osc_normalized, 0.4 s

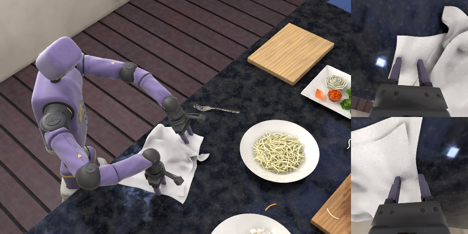R 380 -267 14, 10 -4 -99, -40 -92 0, 38. L 492 -40 15, 32 -15 -93, -43 -90 0, 34. Camera 502 -1168 1440, -3 66 -75, 100 -3 -6

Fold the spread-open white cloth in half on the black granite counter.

[-0.030, -0.085, 0.000, -0.008, 0.009, 0.023, -0.27, 0.001, -0.001, 0.006, 0.000, 0.000, 0.000, -0.15]
